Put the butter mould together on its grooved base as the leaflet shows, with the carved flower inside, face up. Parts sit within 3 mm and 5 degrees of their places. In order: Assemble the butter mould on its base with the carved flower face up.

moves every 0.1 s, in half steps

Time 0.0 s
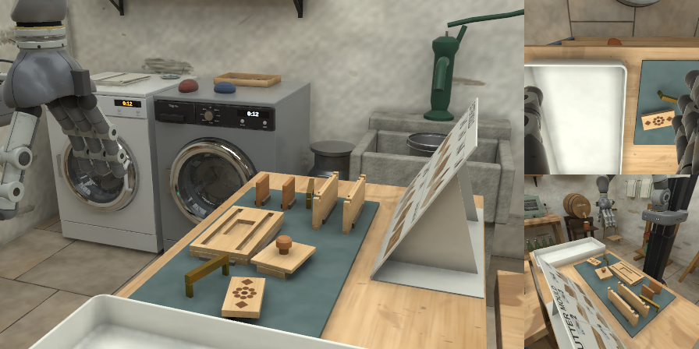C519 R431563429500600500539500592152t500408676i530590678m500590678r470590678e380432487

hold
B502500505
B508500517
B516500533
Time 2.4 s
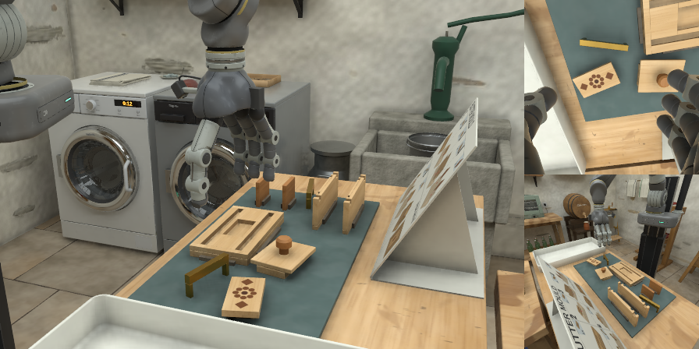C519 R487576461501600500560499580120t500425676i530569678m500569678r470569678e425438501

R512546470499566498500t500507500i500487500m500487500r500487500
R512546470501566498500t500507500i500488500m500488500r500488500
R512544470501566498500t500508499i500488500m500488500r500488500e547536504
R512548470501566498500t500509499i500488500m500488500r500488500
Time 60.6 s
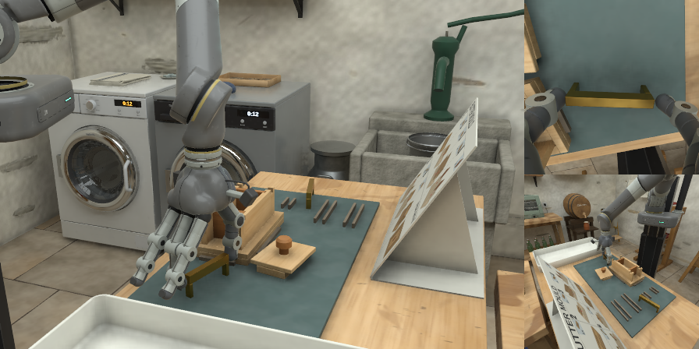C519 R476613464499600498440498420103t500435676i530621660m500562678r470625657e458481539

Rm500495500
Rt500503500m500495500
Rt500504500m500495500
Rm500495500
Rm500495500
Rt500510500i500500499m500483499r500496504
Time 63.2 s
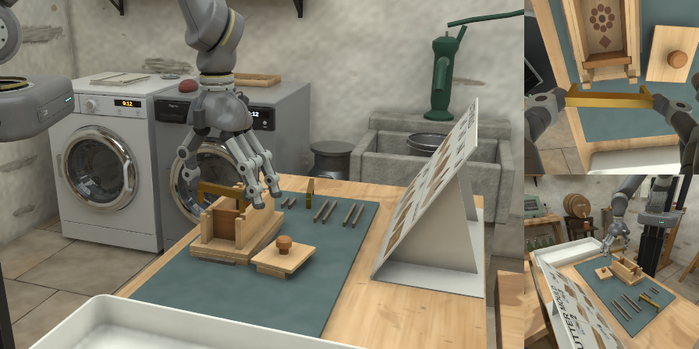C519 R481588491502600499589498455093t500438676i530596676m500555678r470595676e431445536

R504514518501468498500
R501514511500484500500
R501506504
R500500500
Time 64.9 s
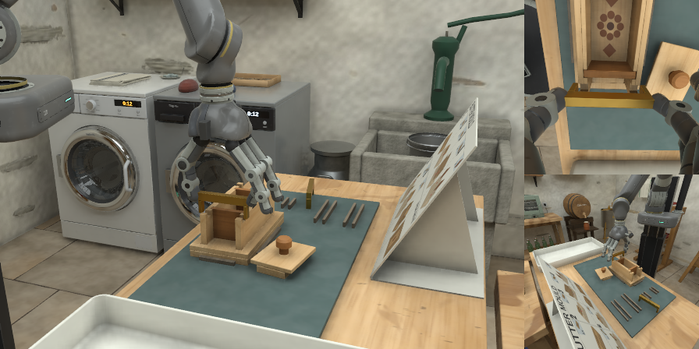C519 R482593493504600500594496466093t500438676i530595676m500555678r470595676e433446534

R500526500
R500528500
R500522500
R498518499
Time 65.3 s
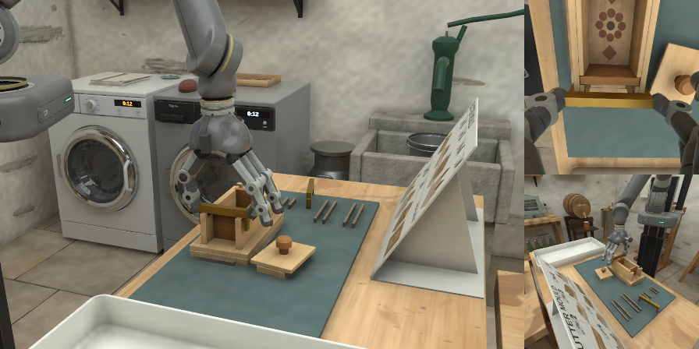C519 R482599493504600500594497466093t500438676i530595676m500555678r470595676e437450533

R498514499
R500508500
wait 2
Rt500517499m500475497
Rt500506500m500491500
Rt500499500m500501500
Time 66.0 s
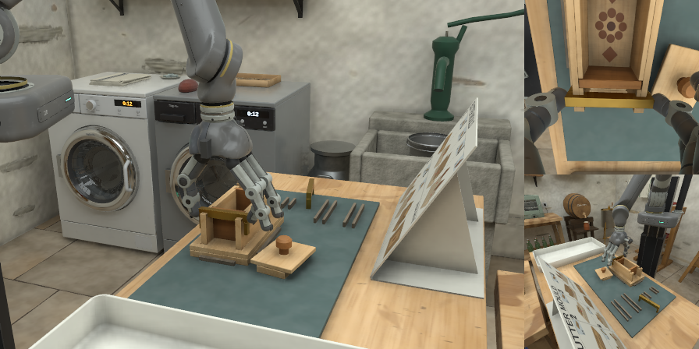C519 R482601493504600500594497466095t500438676i530595676m500556678r470595676e438451532

Rt500498500m500502500
Rt500497501m500503500
Rt500496501m500503500
Rt500496501m500503500
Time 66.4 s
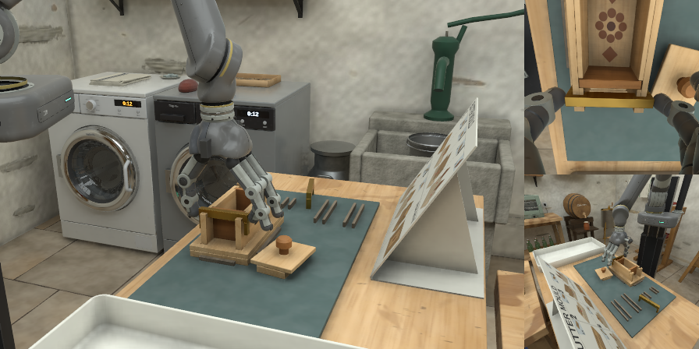C519 R482601493504600500594496466102t500434677i530595676m500559678r470595676e438451532

Rt500496500i500510495m500507500r500510495
Rt500497499i500517491m500508500r500519489
Ri500520488r500520488
Rt500499499i500516489r500519487
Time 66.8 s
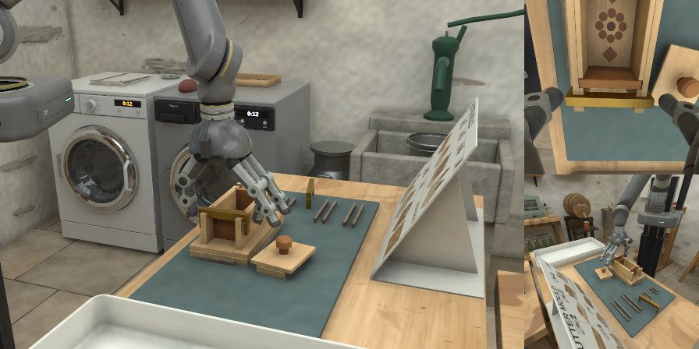C519 R482601493504600500594496466112t500431676i530612667m500567678r470612666e438451532

Ri500513490r500513490
Ri500510492r500508494
R500498500t500499500r500505496
R500482500r500503498
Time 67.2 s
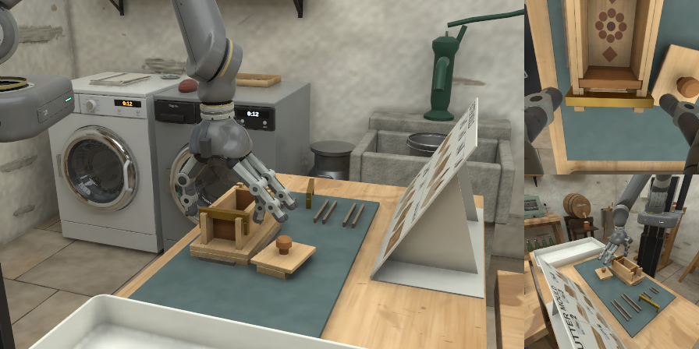C519 R482600493504600500594497466114t500430676i530623658m500567678r470623658e438451532

R501466502500502500500
R516466525500514500500i500501499
R535478555499530502500
R550490576499542502500
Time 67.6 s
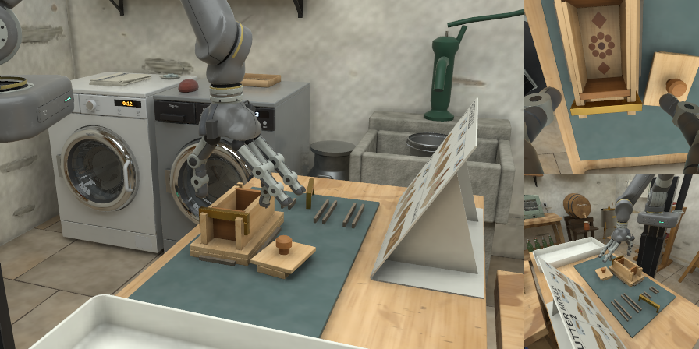C519 R487594501503600500587497451115t500429676i530624657m500567678r470625657e434449539

R558498586501546502500
R557500588502548501500e499548582
R560502586500550500500
R559502590500550500500
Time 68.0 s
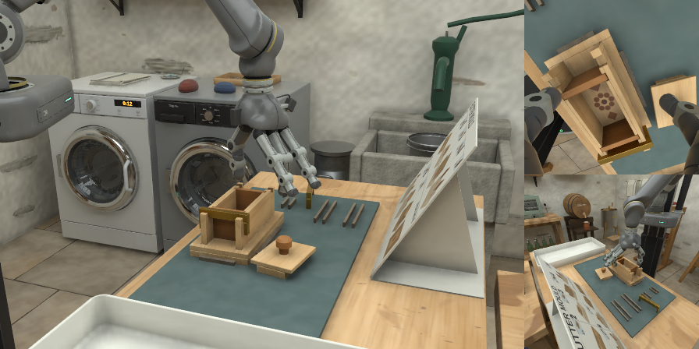C519 R500594520502600499562498422115t500429676i530624657m500567678r470625657e434460557

R559500588500548500500
R560500586500548500500
R557500588502550499500
R557500588502550499500
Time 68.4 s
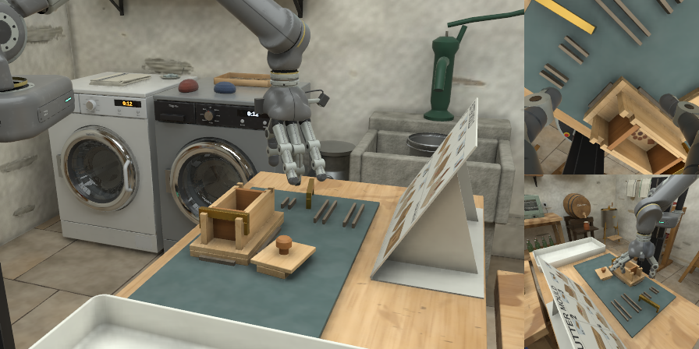C519 R513594540501600499527498404115t500429676i530624657m500567678r470625657e433472570

R558502586500548500500
R556506583500546500500e510570534
R554514578501544498500
R540532560501534498500
